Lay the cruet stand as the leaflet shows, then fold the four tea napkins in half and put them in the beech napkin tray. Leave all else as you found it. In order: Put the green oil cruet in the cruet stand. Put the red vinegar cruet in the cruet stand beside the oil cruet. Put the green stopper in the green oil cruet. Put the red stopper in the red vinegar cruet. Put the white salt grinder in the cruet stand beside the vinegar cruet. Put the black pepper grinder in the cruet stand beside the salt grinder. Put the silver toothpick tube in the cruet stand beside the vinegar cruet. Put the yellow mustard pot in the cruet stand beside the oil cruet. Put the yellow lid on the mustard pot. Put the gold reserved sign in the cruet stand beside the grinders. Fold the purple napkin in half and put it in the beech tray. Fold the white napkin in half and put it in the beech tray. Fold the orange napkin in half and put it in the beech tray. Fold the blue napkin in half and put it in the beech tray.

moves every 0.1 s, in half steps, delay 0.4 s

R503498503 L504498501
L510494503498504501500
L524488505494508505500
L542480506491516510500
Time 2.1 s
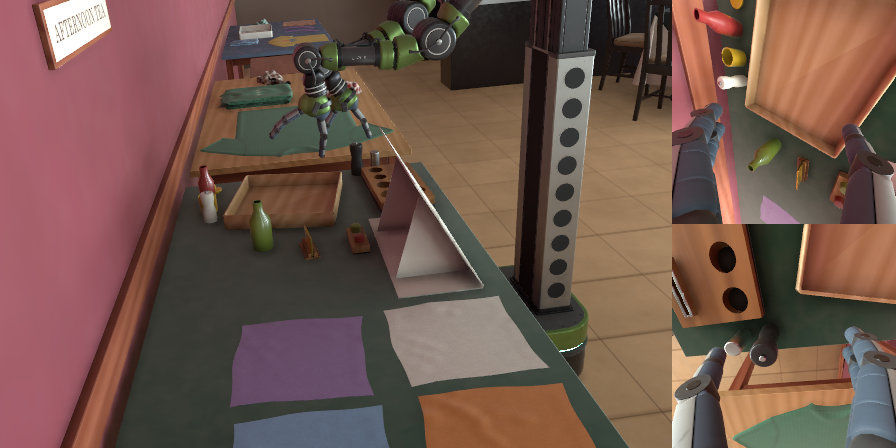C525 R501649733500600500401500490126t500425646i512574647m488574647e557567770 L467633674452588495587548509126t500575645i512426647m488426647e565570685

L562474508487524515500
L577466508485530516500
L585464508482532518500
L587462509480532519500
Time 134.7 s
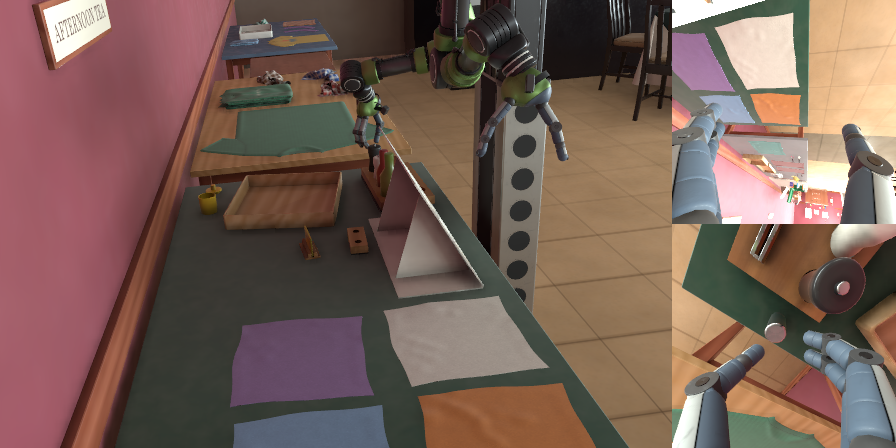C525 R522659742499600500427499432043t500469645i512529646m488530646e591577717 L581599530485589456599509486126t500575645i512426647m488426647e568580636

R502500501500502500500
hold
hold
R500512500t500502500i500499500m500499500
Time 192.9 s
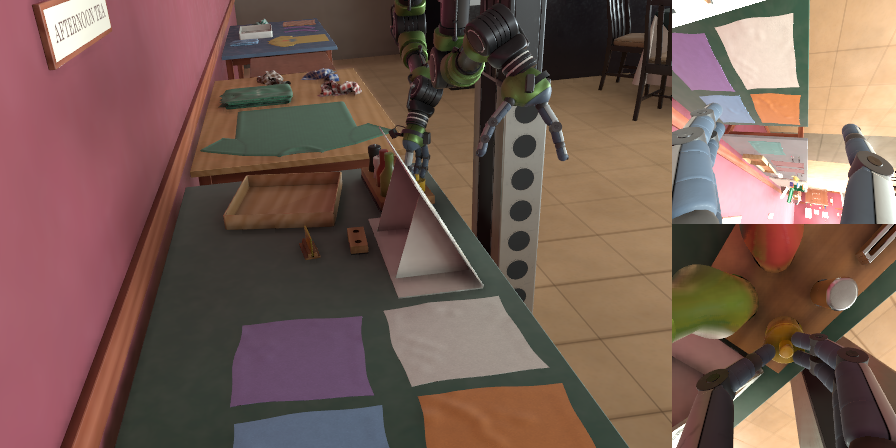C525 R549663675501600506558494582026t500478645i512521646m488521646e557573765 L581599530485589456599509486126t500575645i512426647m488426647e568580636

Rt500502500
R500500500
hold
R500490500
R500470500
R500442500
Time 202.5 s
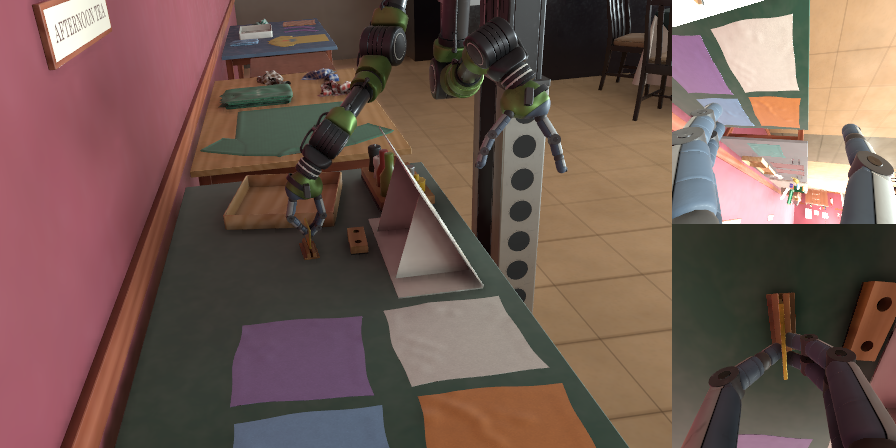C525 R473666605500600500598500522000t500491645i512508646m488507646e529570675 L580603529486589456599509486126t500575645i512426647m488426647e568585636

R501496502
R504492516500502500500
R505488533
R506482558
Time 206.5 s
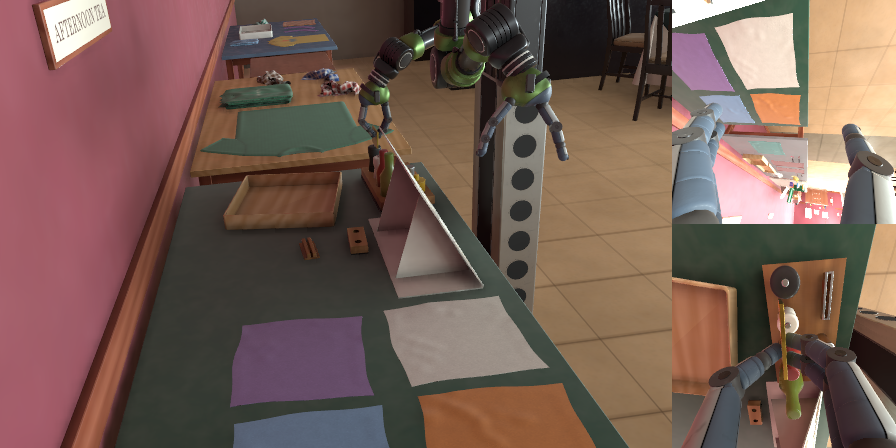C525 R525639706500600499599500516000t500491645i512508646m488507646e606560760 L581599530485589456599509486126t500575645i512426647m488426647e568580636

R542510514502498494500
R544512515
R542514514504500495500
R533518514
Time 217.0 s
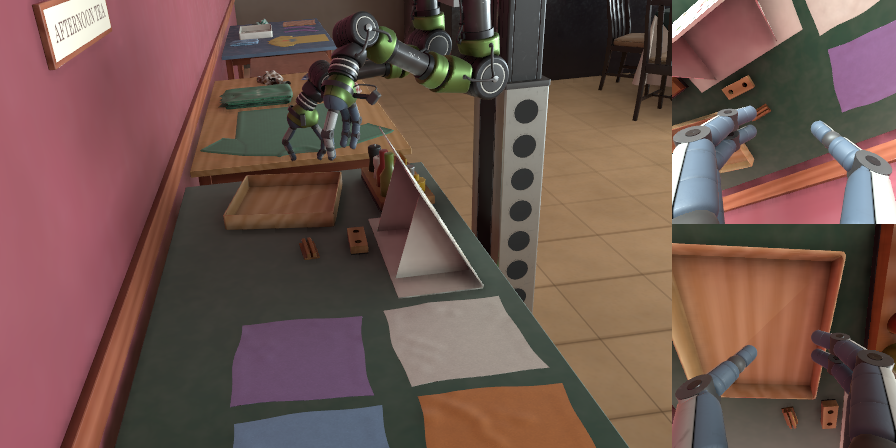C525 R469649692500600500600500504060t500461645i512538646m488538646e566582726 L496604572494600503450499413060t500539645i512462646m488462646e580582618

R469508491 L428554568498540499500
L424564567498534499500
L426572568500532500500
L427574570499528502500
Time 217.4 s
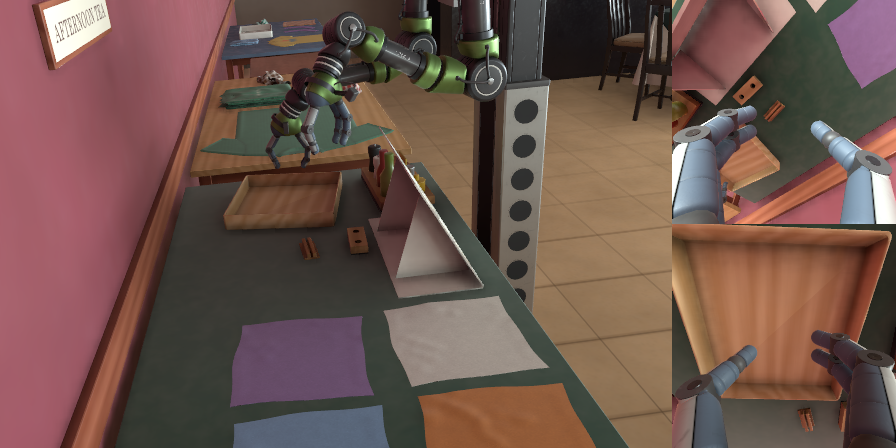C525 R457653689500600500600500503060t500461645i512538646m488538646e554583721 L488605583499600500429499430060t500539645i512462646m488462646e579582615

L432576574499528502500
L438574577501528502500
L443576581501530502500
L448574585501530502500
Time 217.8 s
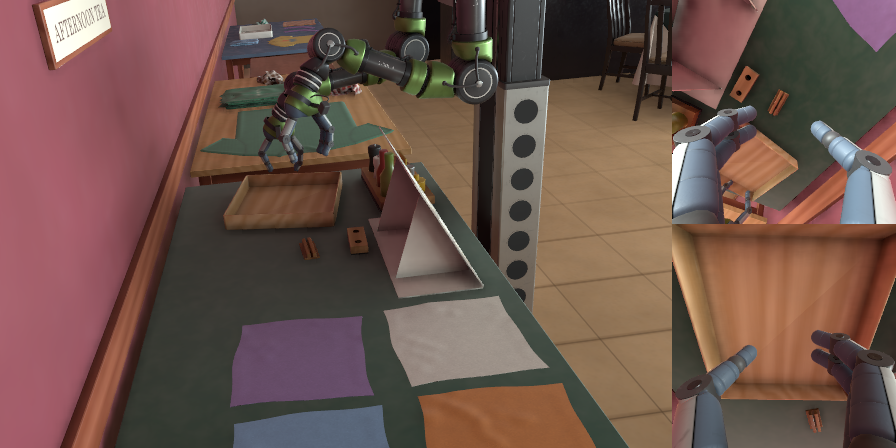C525 R453654688500600500600500502060t500461645i512538646m488538646e550582719 L475616595501600498415500448060t500539645i512462646m488462646e572583613

L455576589502530501500
L460574593502528501500
L467574597502528501500
L471572598502528501500
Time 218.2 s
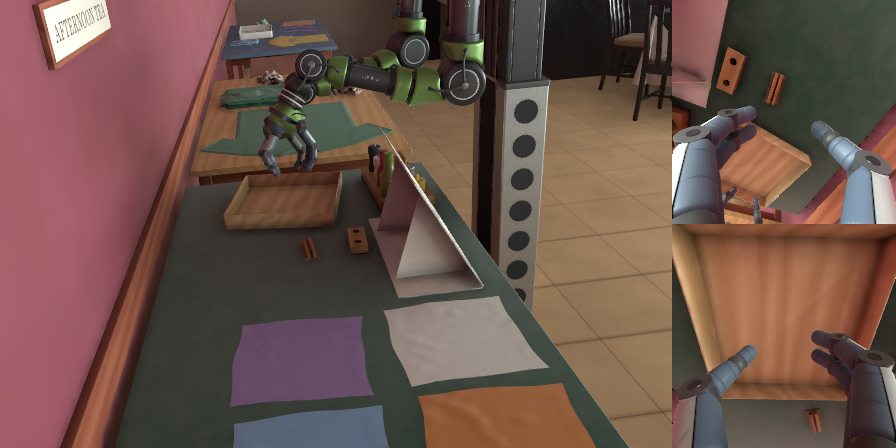C525 R453654688500600500600500503060t500461645i512538646m488538646e550582719 L464628608500600498408499462060t500539645i512462646m488462646e566583613

L479572600502528501500
L483570599504528501500
L491560587504524501500
L496548570504520501500
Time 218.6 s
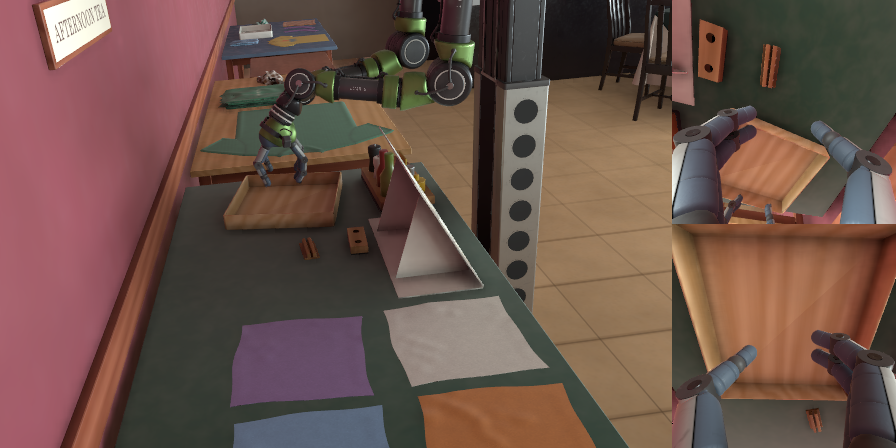C525 R453654688500600500600500503060t500461645i512538646m488538646e550582719 L458640622500600498403500477060t500539645i512462646m488462646e560582614

L502528542
L502514521
hold
hold
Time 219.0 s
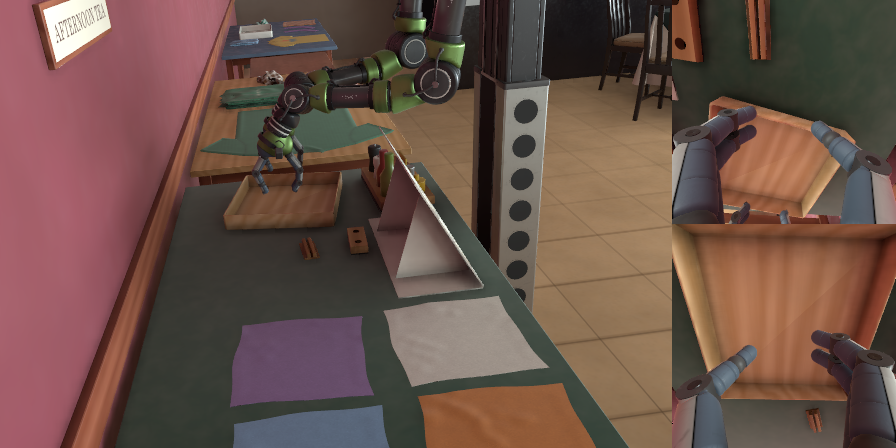C525 R453654688500600500600500503060t500461645i512538646m488538646e550582719 L455650636500600499400500490060t500539645i512462646m488462646e555582616

hold
hold
hold
L502498499
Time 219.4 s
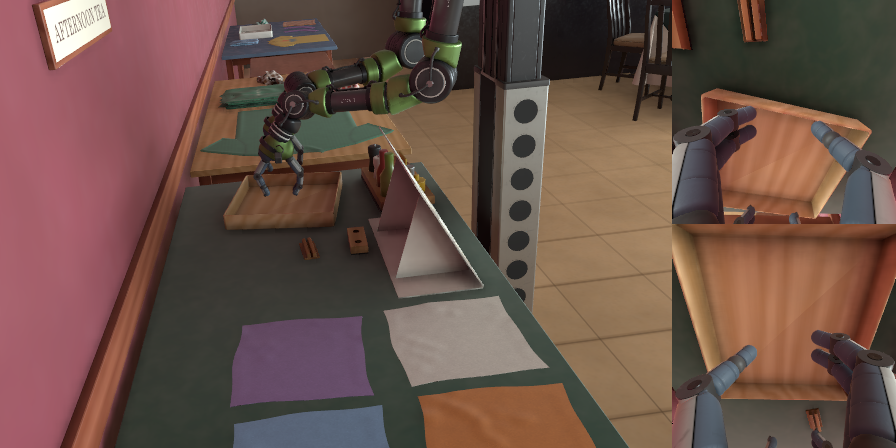C525 R453654688500600500600500503060t500461645i512538646m488538646e550582719 L455654641500600500400500495060t500539645i512462646m488462646e554581617

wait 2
B500501500
B500506500
B500512500
B500519500
L502500492 B500526500
B500533500
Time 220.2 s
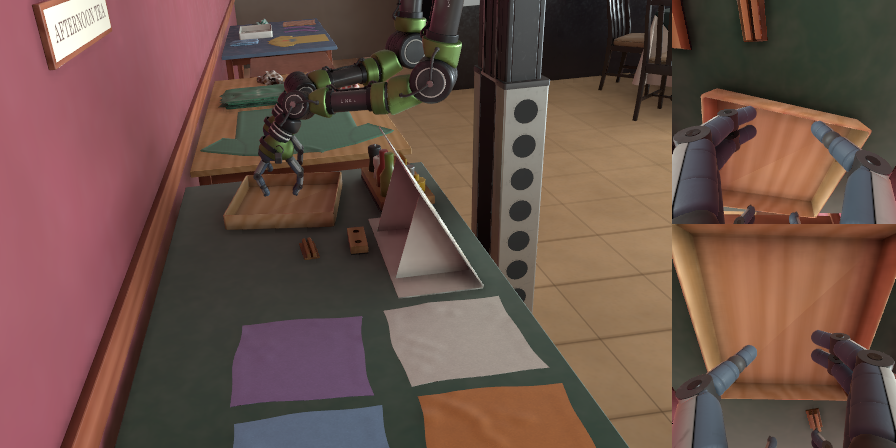C525 R453654688500600500600500503060t500461645i512538646m488538646e550582719 L455654641500600500400500495060t500539645i512462646m488462646e554582617

B500538500
B500543500
B500549500
B500554500
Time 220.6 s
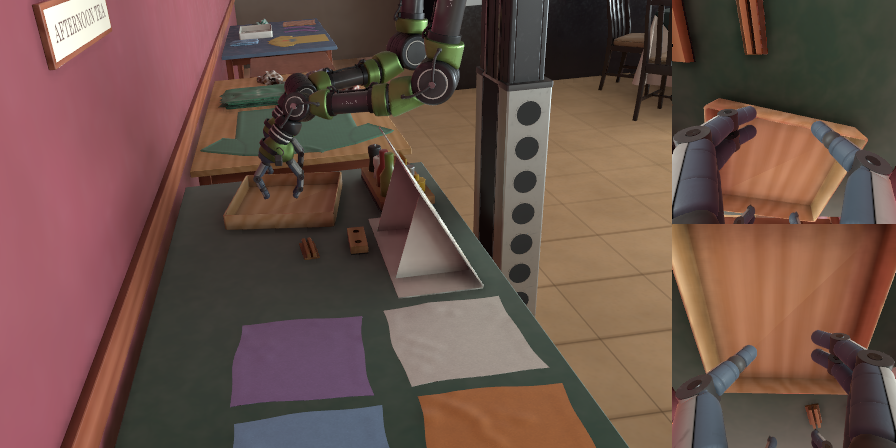C525 R454654679500600500600500503060t500461645i512538646m488538646e551582709 L456654633500600500400500495060t500539645i512462646m488462646e555582607

B499559500
B499562500
B500566500
B500569500
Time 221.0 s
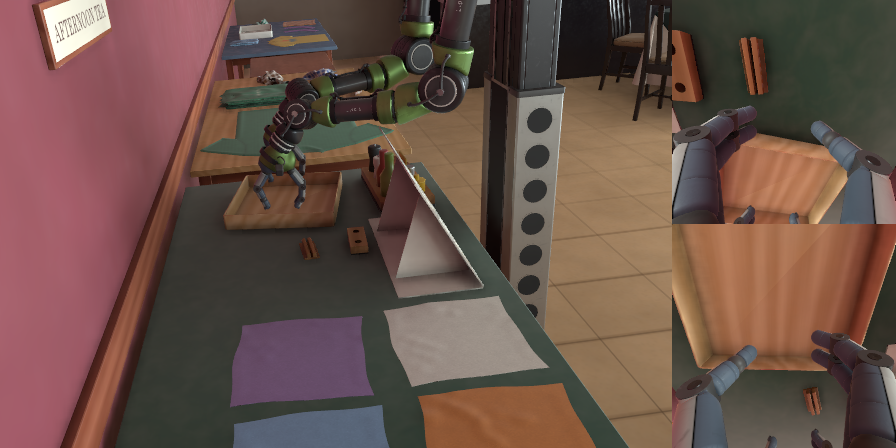C525 R456654664500600500600500503060t500461645i512538646m488538646e553582695 L457654617500600500400500495060t500539645i512462646m488462646e556582593

B500572500
B499573500
B500574500
B500574500
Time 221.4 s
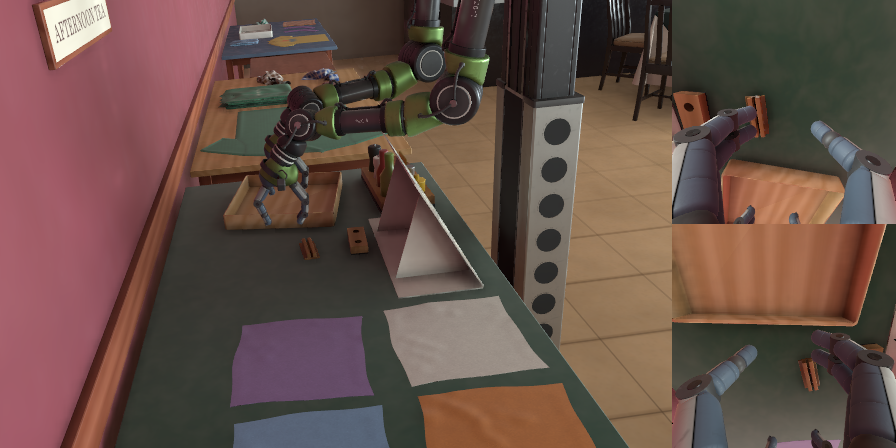C525 R459654639500600500600500503060t500461645i512538646m488538646e555582670 L460654592500600500400500495060t500539645i512462646m488462646e559582568

B500574500
B499573500
B499572500
B500570500
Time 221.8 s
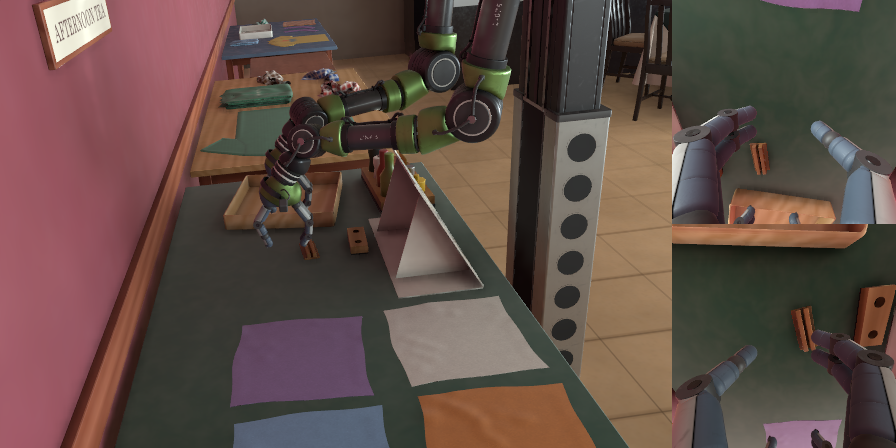C525 R462654605500600500600500502060t500461645i512538646m488538646e559582633 L463654558500600500400500495060t500539645i512462646m488462646e563582531

B500568500
B500565500
B500561500
B500556500
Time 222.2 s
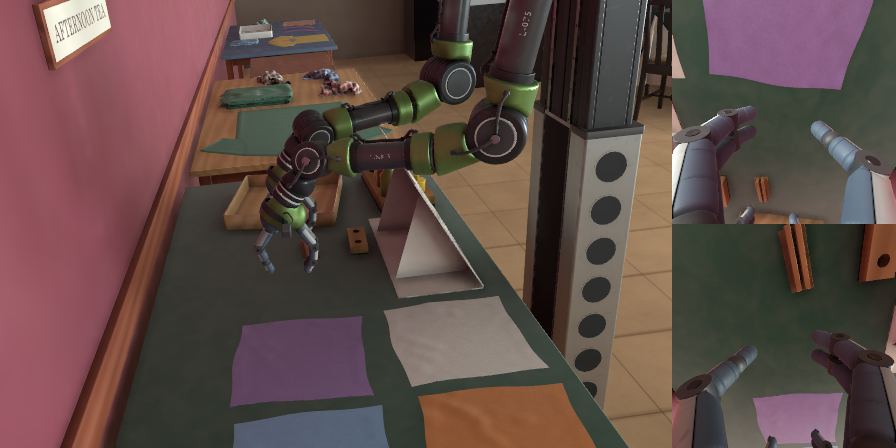C525 R465654579500600500600500502060t500461645i512538646m488538646e562582611 L466654532500600500400500495060t500539645i512462646m488462646e565582508

B499551500
B499547500
B500541500
B500535500
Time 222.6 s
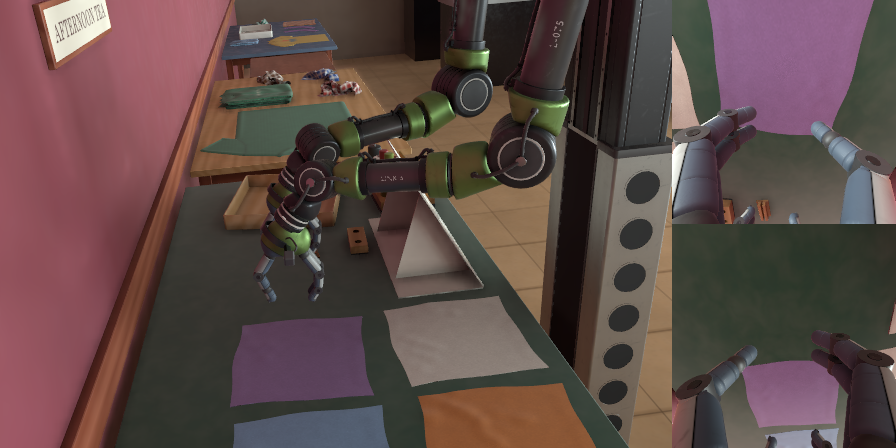C525 R468654552500600500600500502060t500461645i512538646m488538646e564582584 L469654505500600501400500495060t500539645i512462646m488462646e568582482

B500529500
B500523500
B500516500
B500509500
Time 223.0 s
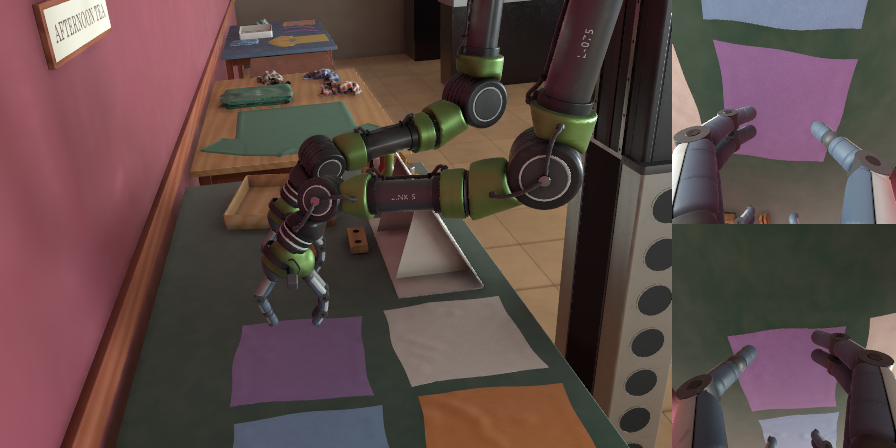C525 R470654531500600500600500502060t500461645i512538646m488538646e567582561 L471654484500600501400500495060t500539645i512462646m488462646e570582459

hold
hold
hold
hold
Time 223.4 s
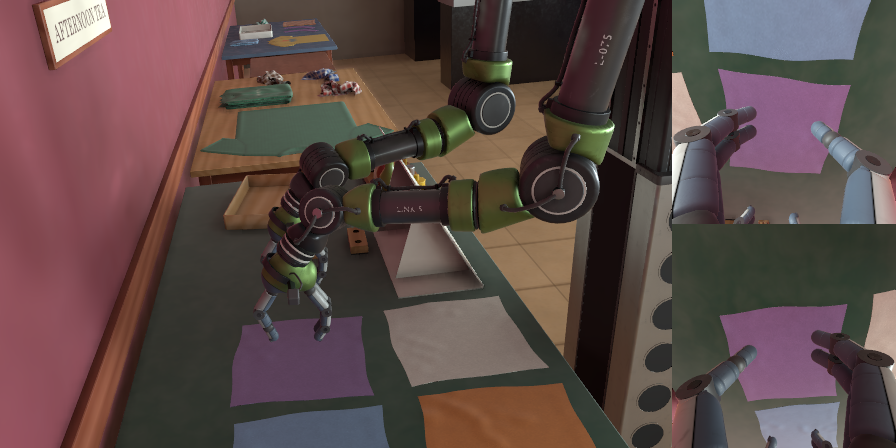C525 R471654522500600500600500502060t500461645i512538646m488538646e567582555 L472654476500600501400500495060t500539645i512462646m488462646e571582452

hold
hold
R502522499 L501522498
R501544498 L501544498
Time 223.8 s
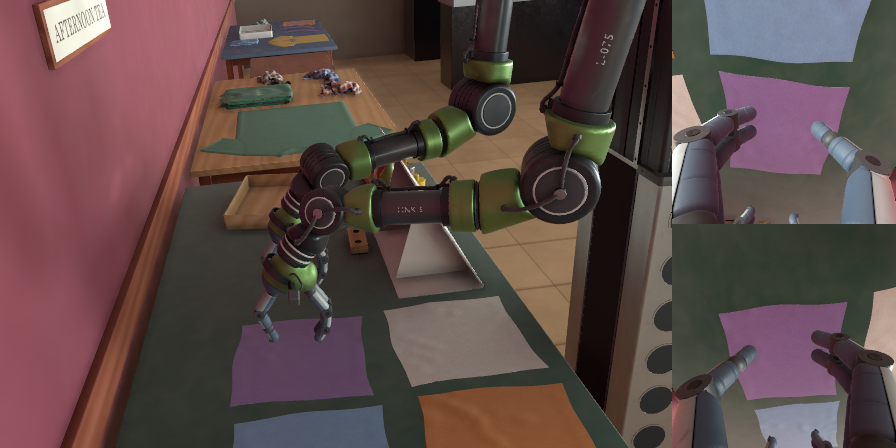C525 R471654522500600500600500502060t500461645i512538646m488538646e568582554 L472654476500600500400500495060t500539645i512462646m488462646e571582452

R501562498 L500562500
R499566498 L500566500
R501566498 L498564499
R501562498 L501560498
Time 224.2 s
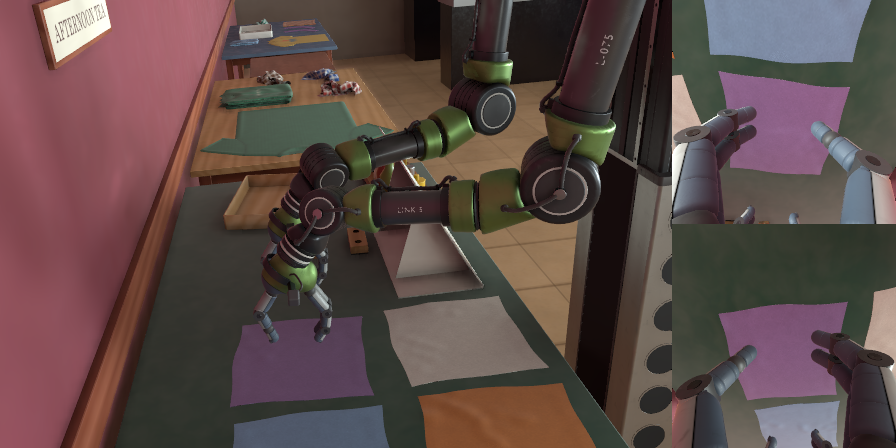C525 R471655522500600500600500503060t500461645i512538646m488538646e567582554 L472655475500600500400500495060t500539645i512462646m488462646e570581452

R501556498 L501556498
R502552499 L501550498
R502546499 L501546498
R501540498 L501540498
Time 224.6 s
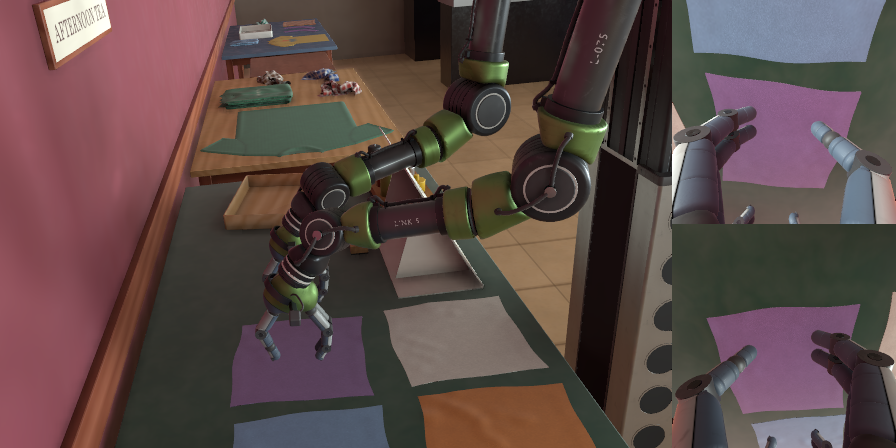C525 R470665522500600500600500502060t500461645i512538646m488538646e564582553 L472665475500600500400500495060t500539645i512462646m488462646e568581453

R501532498 L500532500
R501526498 L502526499500502500500
hold
hold
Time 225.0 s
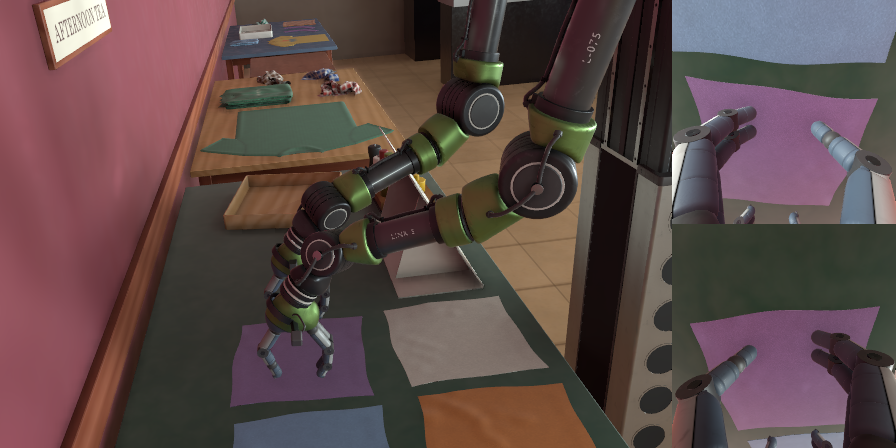C525 R470674521500600500600500503060t500461645i512538646m488538646e560581551 L471674475500600500400500495060t500539645i512462646m488462646e563580454

L502500501500500500500
L502500501
hold
hold
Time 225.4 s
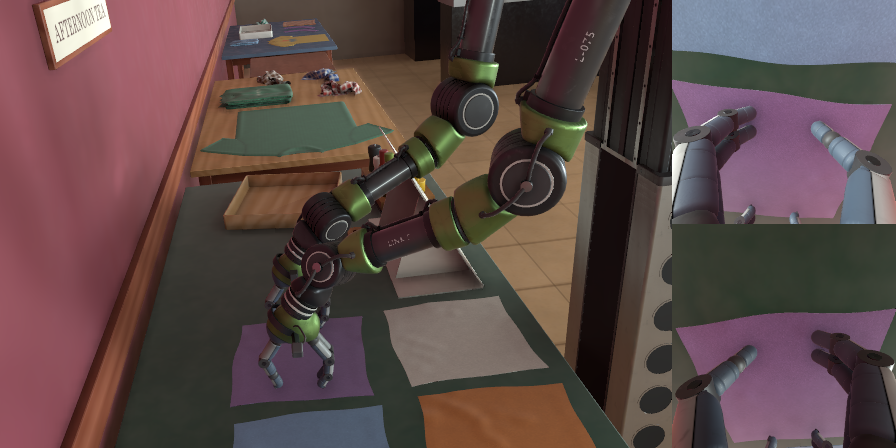C525 R470679521500600500600500502060t500461645i512538646m488538646e558581550 L471679475500600500400500496060t500539645i512462646m488462646e561579454

hold
hold
hold
hold
R503498503
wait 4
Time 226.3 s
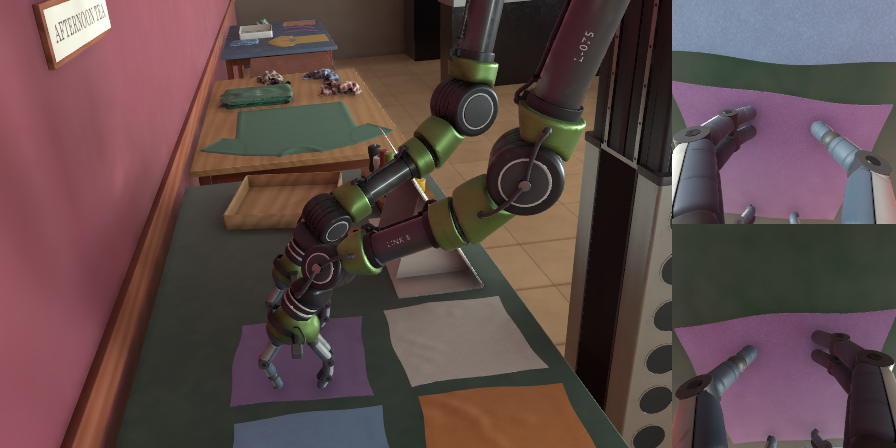C525 R470679521500600500600500502060t500461645i512538646m488538646e558581550 L471679475500600500400500496060t500539645i512462646m488462646e560579455

R501502498 L502502501
R501506498 L502504501
R501508498 L500506500
R500508500 L500506500
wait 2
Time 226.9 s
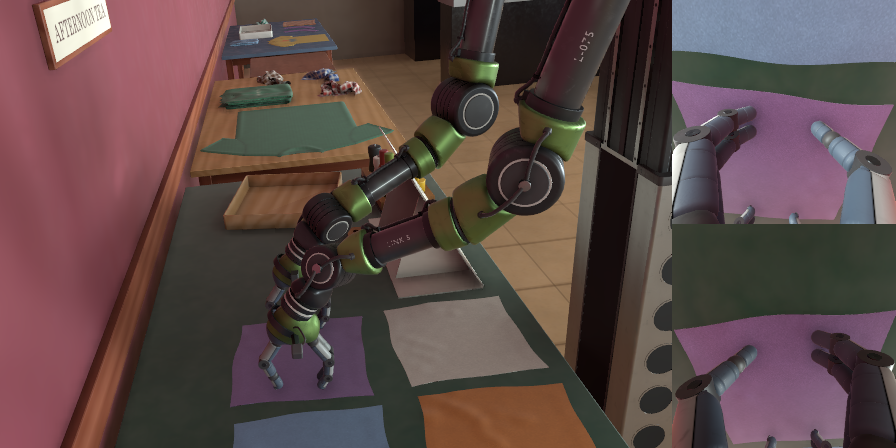C525 R470679522500600500600500502060t500461645i512538646m488538646e558581550 L471679475500600500400500496060t500539645i512462646m488462646e560579455

hold
R502502501 L502502499
R502504501 L502504499
hold
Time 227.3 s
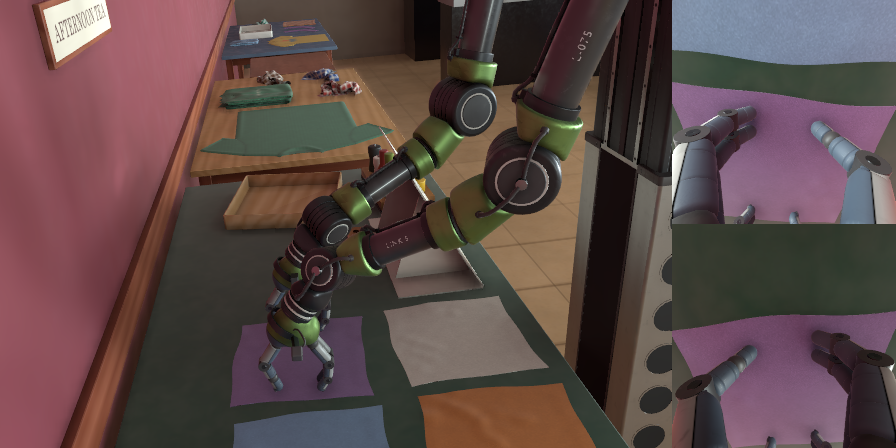C525 R470680521500600500600500502060t500461645i512538646m488538646e557581550 L471680475500600500400500496060t500539645i512462646m488462646e559579455

Li500500501
R502504501i500500501
Lm500500501
hold
hold
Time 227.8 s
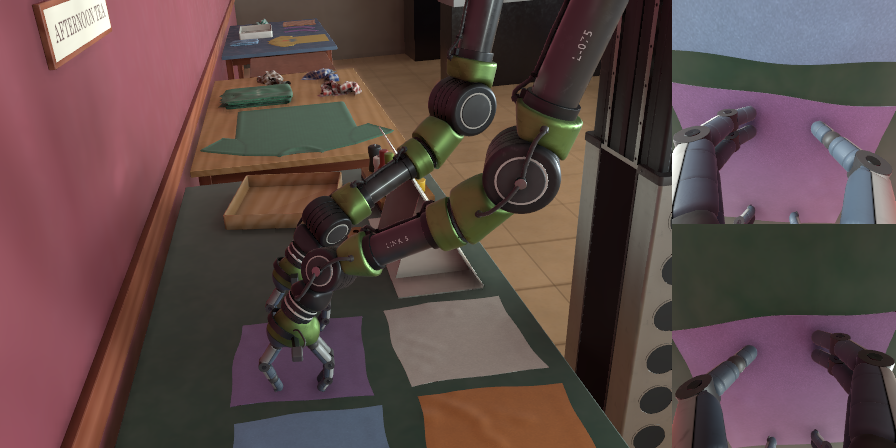C525 R470680521500600500600500502060t500461645i512538646m488538646e557581549 L471680475500600500400500496060t500539645i512462646m488462646e559578455

Rt500503500i500497500m500497500 Lt500496500i500503500m500503500
Rt500509499i500493499m500493499 Lt500490499i500507499m500507499
Rt500515498i500488499m500488499 Lt500485497i500512498m500512498
Rt500515498i500488499m500488499
Rt500494501i500500501m500503501 Lt500506501i500499501m500498501
Rt500489502i500501501 Li500495502m500493502
Rt500491502i500499501m500506501 Lt500509502i500495502m500493502
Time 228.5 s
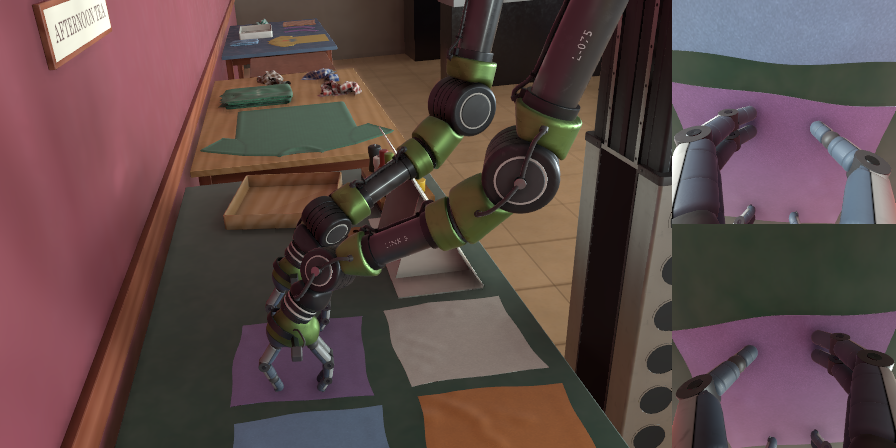C525 R470680521501600500600499502054t500465645i512537646m488535646e557581549 L471680475500600500400500496053t500535645i512464646m488465646e559578455

Rm500504501 Li500496502m500495501
Rt500499500i500495500m500504500 Li500497501m500495500
hold
Rt500501500i500499500m500500501 Lt500498500i500501500m500502500
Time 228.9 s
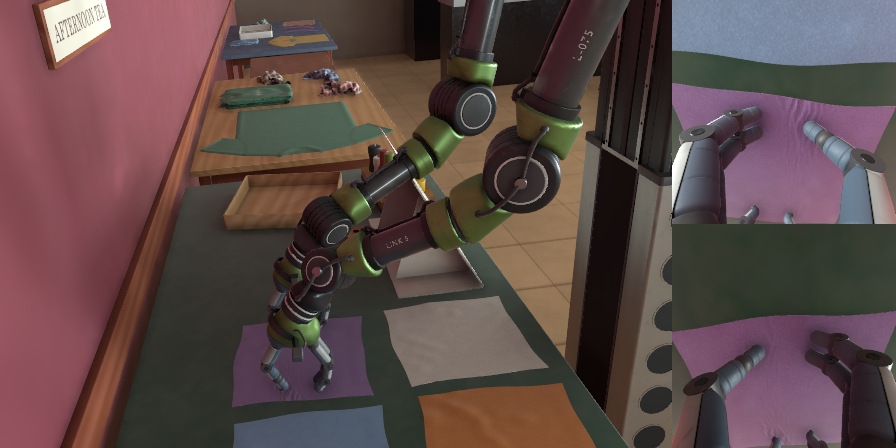C525 R470680521501600500600499502050t500467645i512537646m488532646e556581549 L471680475500600500400500496048t500533645i512467646m488469646e559578455

Rt500507499i500495500m500494500 Lt500493499i500505499m500508499
Rt500514497i500490499m500489498 Lt500488498i500508499m500512499
Rt500518495i500486498m500485497 L502504501t500501500i500499500m500502500
Rt500495501i500496500m500501500 Li500497501
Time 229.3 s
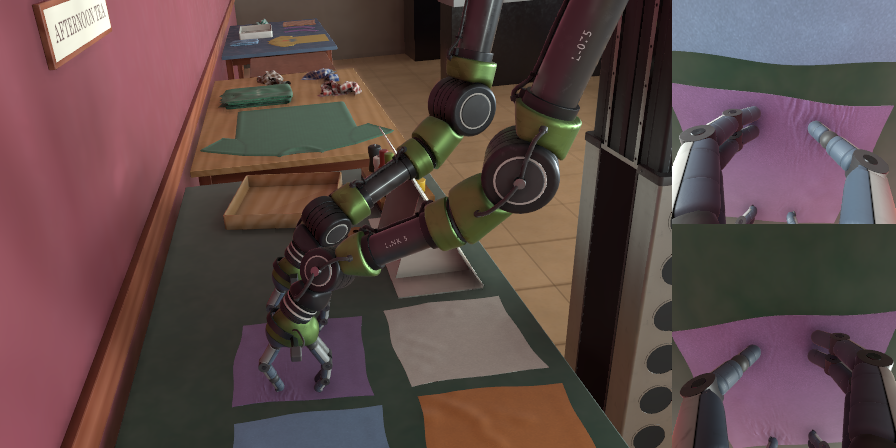C525 R470680521501600500600499502054t500465645i512537646m488535646e557581549 L471680475500600500400500496053t500536645i512467646m488464646e559578455

Rt500490503i500495501m500506502 Lt500505501i500497501m500501501
Rt500489503i500496501 Lm500503501
Rt500498501i500492501m500501501 Lt500498501i500501501
Rt500503500i500496500m500498500 Lt500495500i500504500m500505500
